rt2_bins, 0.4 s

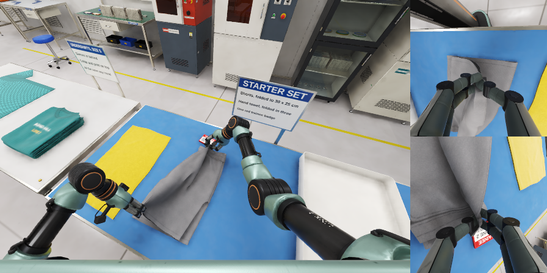R 627 -20 78, 14 52 -84, 57 65 50, 0, tips 0 -6 146, 12 5 147, -12 5 148. L 282 248 140, -14 -33 -93, 36 86 -36, 0, tips 0 4 142, 12 -2 143, -12 -7 145. Base. Head 0 50. Camera 130 2 756, 64 0 -77, 0 -100 0

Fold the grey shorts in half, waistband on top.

0 127 126 131 127 128 127 255 128 128 128 128 128 128 128 128 128 126 125 133 122 132 130 255 128 128 128 128 128 128 128 128 128 128 128 128 128 128
